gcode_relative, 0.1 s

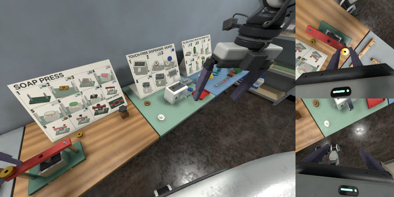R 321 -330 1047, 0 0 -100, -28 -96 0, 128. L 341 370 911, 0 0 -100, -87 50 0, 38. Base. Camera 148 -25 1286, 68 -22 -70, -30 -95 0

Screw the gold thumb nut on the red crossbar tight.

T2 G91 G1 X0.0 Y0.0 Z0.0 A0.0 B0.0 C11.4 S38.3
